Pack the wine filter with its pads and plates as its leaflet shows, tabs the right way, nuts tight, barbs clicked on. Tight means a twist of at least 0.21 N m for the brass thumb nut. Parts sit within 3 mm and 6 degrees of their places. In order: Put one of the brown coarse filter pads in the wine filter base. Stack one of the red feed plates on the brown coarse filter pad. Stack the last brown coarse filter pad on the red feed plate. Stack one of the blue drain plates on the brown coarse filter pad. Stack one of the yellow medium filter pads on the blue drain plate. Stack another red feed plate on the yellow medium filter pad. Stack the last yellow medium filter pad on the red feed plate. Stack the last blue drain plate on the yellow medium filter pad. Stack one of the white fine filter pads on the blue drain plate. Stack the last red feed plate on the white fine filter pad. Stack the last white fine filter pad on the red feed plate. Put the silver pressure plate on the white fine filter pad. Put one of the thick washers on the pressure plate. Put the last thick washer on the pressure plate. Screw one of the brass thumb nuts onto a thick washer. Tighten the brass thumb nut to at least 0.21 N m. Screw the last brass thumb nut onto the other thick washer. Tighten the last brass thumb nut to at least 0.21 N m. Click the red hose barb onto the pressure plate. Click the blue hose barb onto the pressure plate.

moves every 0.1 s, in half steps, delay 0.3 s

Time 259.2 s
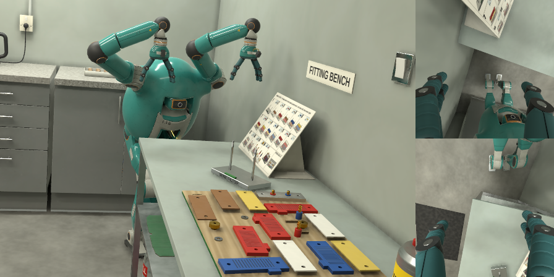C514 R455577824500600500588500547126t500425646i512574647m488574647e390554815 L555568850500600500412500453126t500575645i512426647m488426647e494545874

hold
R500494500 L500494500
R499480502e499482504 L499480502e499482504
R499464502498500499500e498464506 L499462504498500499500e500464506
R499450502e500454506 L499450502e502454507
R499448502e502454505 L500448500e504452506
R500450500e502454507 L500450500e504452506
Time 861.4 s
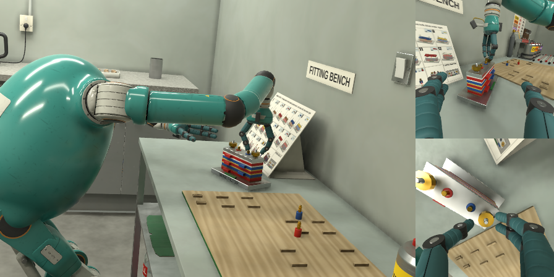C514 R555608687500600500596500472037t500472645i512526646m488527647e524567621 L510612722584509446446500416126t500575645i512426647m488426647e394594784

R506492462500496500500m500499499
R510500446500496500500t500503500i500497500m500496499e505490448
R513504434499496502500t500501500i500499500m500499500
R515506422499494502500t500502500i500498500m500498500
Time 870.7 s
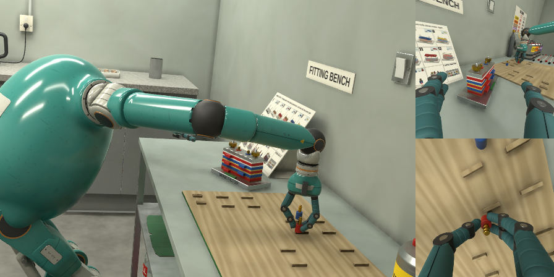C514 R577632582500600500598500479009t500486645i512512646m488514646e508562558 L510612722584509446446500416126t500575645i512426647m488426647e394594784

R496474522500494500500
R492478527500492500500
R489482534500490500500
R487484544500490500500
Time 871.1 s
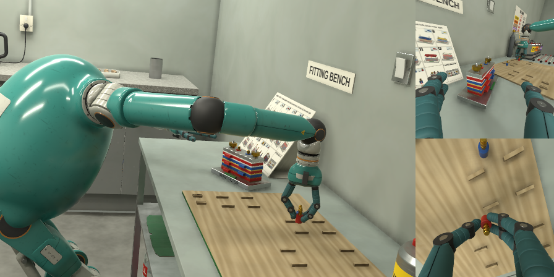C514 R577626584500600500598500480009t500486645i512512646m488513646e507559558 L510612722584509446446500416126t500575645i512426647m488426647e394594784

R485484554500488500500
R483484560500484500500
R483482562499484502500
R483480562501484503500
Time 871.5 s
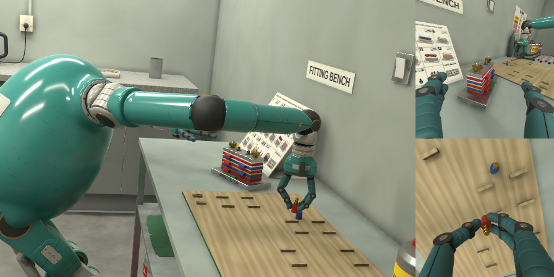C514 R574622592500600500599500488009t500486645i512512646m488513646e507558559 L510612722584509446446500416126t500575645i512426647m488426647e394594784

R482480564502484501500
R480480567500484500500
R480480567500484500500
R482480568500484500500e518500526
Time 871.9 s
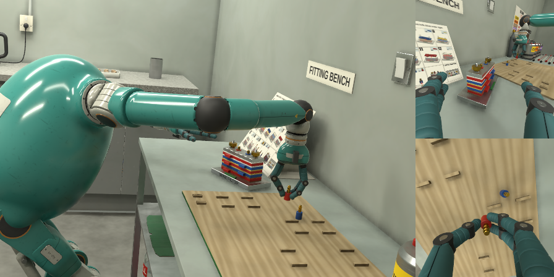C514 R571618605500600500600500500009t500486645i512512646m488513646e509559561 L510612722584509446446500416126t500575645i512426647m488426647e394594784

R480480567500484500500
R479478565500484500500
R481480566502484501500
R483478566502484501500
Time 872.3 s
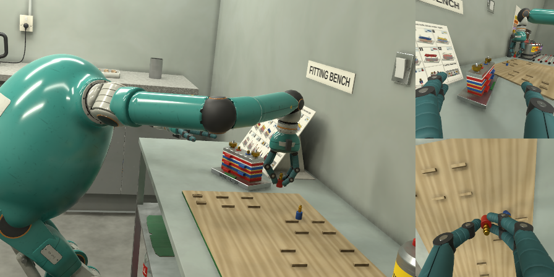C514 R566613620500600500599500512009t500486645i512512646m488513646e513560567 L510612722584509446446500416126t500575645i512426647m488426647e394594783

R481480566500484500500m500493497
R479482565500484500500
R479482565500484500500
R481480566500484500500
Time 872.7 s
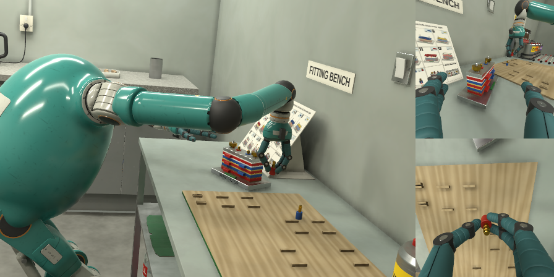C514 R562609634500600500597500524009t500486645i512512646m488513646e517561574 L510612722584509446446500416126t500575645i512426647m488426647e393594783

R484478564500484500500
R484478564500482500500
R482482564500484500500i500497499m500495498e512492552
R482486564500486500500
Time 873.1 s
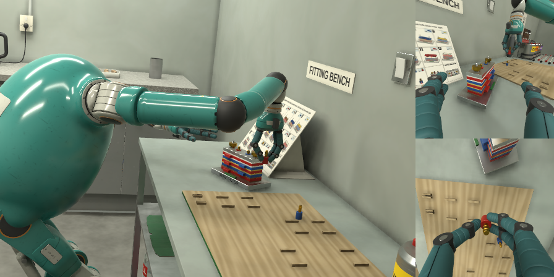C514 R558605648500600500594500535009t500486645i512512646m488513646e521562584 L510612722584509446446500416126t500575645i512426647m488426647e393594783

R481488566500488500500
R482492568500490500500
R481496570500490500500e505494560
R480496569500492500500e502482556
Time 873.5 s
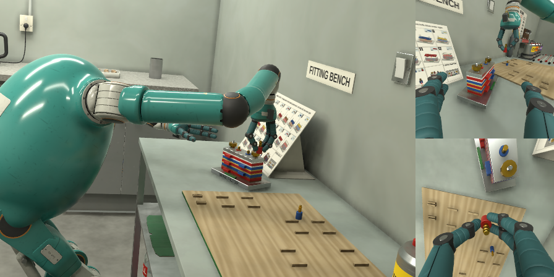C514 R554601662500600500589500546009t500486645i512512646m488513646e523561595 L510612722584509446446500416126t500575645i512426647m488426647e393594783

R480494567500492500500
R481492566503492499500
R481494566503492499500
R481496566500492500500
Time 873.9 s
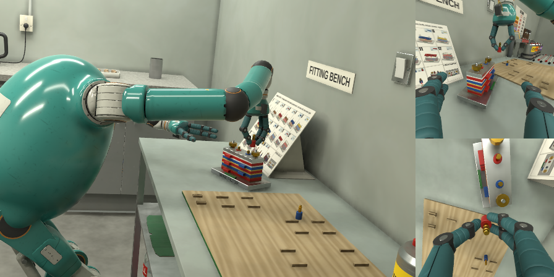C514 R550600677500600500586500552009t500486645i512512646m488513646e524560608 L510612722584509446446500416126t500575645i512426647m488426647e394594784

R483496560500492500500
R485494556500494500500
R488498547500496500500e487490544
R489502541501496498500
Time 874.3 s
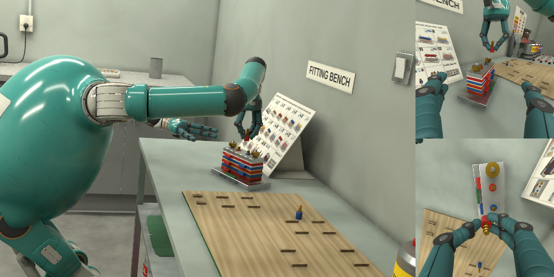C514 R546599691500600500582500557009t500486645i512512646m488513646e523559621 L510612722584509446446500416126t500575645i512426647m488426647e394594784

R490506531
R492512525
R495506518
R495504513
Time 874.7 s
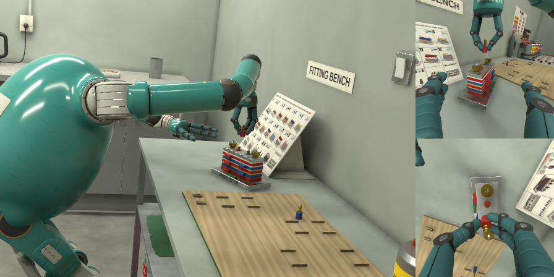C514 R543598701500600500580500560009t500486645i512512646m488513646e521557631 L510612722584509446446500416126t500575645i512426647m488426647e394594783

hold
hold
hold
hold
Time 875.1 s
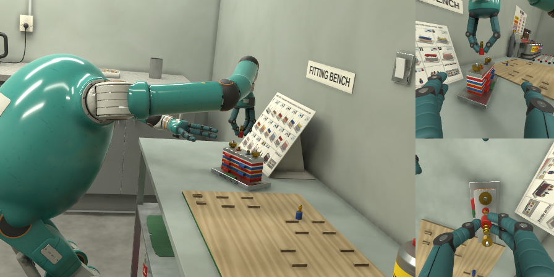C514 R542600705500600500580500560009t500486645i512512646m488513646e520558635 L510612722584509446446500416126t500575645i512426647m488426647e393594783

hold
R500504500499500502500
R500508500
R500512500
R501514498
R501516498
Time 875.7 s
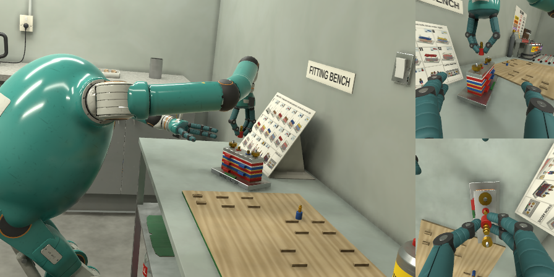C514 R542600705500600500580500560009t500486645i512512646m488513646e520558635 L510612722584509446446500416126t500575645i512426647m488426647e393594783

R500516500
R499518502
R499518502
R500516500
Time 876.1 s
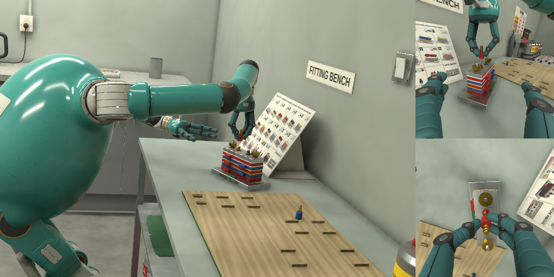C514 R542603704500600500580500560009t500486645i512512646m488513646e520560635 L510612722584509446446500416126t500575645i512426647m488426647e393594783

R500512500
R500508500
R500504500
hold
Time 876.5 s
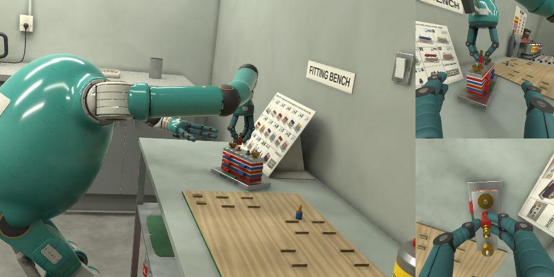C514 R542607705500600500580500560009t500486645i512512646m488513646e520562635 L510612722584509446446500416126t500575645i512426647m488426647e393594783

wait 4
R500500500t500510496i500494498m500491496
R500502500t500515493i500490496m500487494
R500504500t500515493
R500504500t500515493i500490496
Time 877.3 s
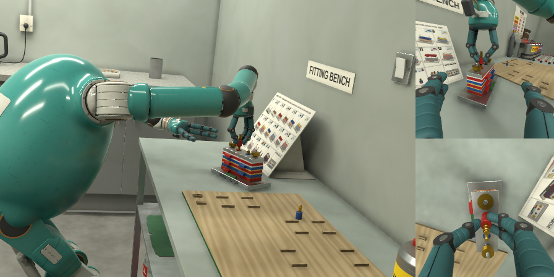C514 R542608705500600500580500560009t500486645i512512646m488513646e520563634 L510612722584509446446500416126t500575645i512426647m488426647e393594783

R500504500
R500504500
R500504500
R500504500
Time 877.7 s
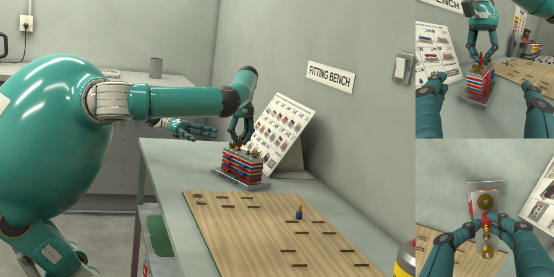C514 R542608705500600500580500560007t500487644i512511646m488513646e520563634 L510612722584509446446500416126t500575645i512426647m488426647e393594783

hold
R500504500
R498504499
R498504499
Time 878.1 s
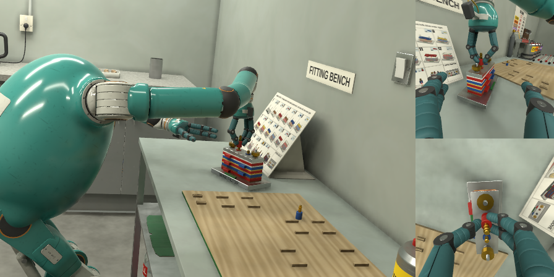C514 R542609705500600500580500560007t500487644i512511646m488513646e520563634 L510612722584509446446500416126t500575645i512426647m488426647e393594783

hold
R500502500
R499502502
R499504502
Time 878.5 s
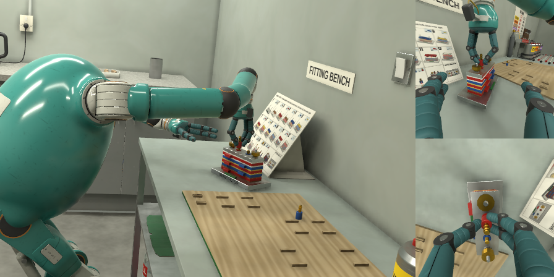C514 R542610704500600500580500560007t500487644i512511646m488513646e520564634 L510612722584509446446500416126t500575645i512426647m488426647e393594783

R500504500
R500504500
hold
R499502502
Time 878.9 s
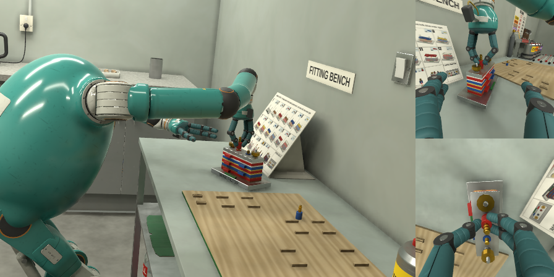C514 R542611705500600500580500560007t500487644i512511646m488513646e520564634 L510612722584509446446500416126t500575645i512426647m488426647e393594783

R499504502
hold
R500504500i500490496m500487495
Rt500517492i500488495m500485494
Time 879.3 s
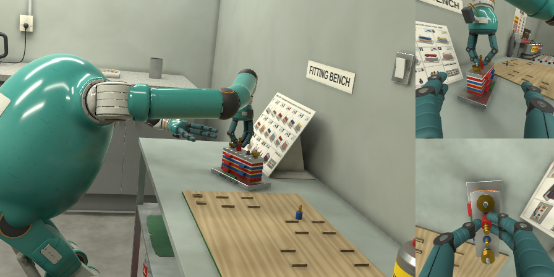C514 R542611705500600500580500560007t500487644i512511646m488513646e520564634 L510612722584509446446500416126t500575645i512426647m488426647e393594783

Rt500519491i500486495m500483493
Rt500521489i500485494m500482492
R499500502
hold
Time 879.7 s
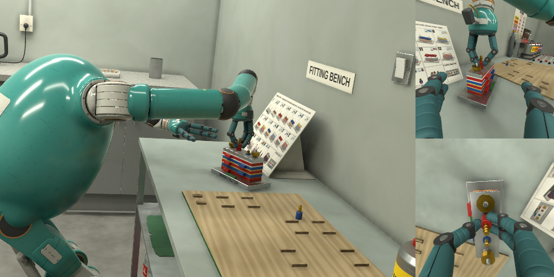C514 R542612704500600500580500560007t500487644i512511646m488513646e520565634 L510612722584509446446500416126t500575645i512426647m488426647e393594783

R499502502
hold
hold
hold
R499504502
hold
R500504500
hold
hold
hold
R500502500
hold
hold
hold
hold
hold
R500500500
hold
hold
hold
hold
hold
hold
R500498500
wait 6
R499498502t500511496i500492497m500491497
Rt500501500i500499500m500499500
Rt500499500i500501500m500501500
Rt500498500i500503500m500502500
Rt500497499i500504499m500503499
Rt500493500i500510500m500508500
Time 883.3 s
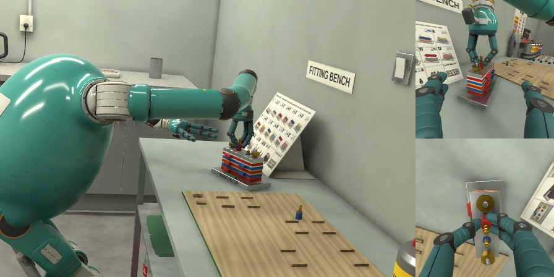C514 R542611705500600500580500560009t500486645i512511647m488513646e520565634 L510612722584509446446500416126t500575645i512426647m488426647e393594783

Rt500492500i500510500m500509500
Rt500495501i500507501m500505501
hold
Rt500499500
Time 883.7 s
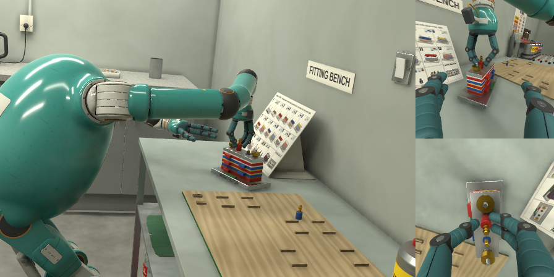C514 R542611705500600500580500560021t500481645i512518646m488519646e520565634 L510612722584509446446500416126t500575645i512426647m488426647e393594783

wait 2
R500494500
R500484500
R500470500
R500462500
R500454500
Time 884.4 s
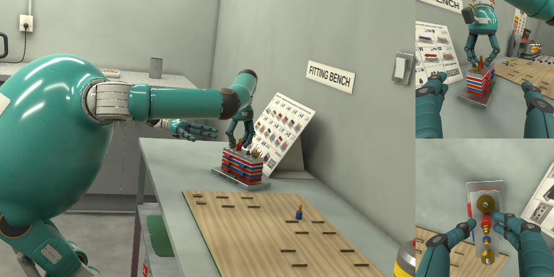C514 R542611705500600500580500560029t500477645i512522647m488522647e520565634 L510612722584509446446500416126t500575645i512426647m488426647e393594783

R501452496e497468501
R506462485500502500500
R511476476
R518490464500504500500
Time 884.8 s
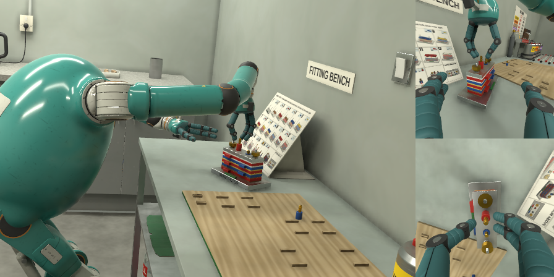C514 R542603705500600500580500560029t500477645i512523647m488522647e520561635 L510612722584509446446500416126t500575645i512426647m488426647e393594783

R522502453500506500500t500499500i500501500m500501500
R528510438500506500500
R532512429500506500500
R535512419500508500500
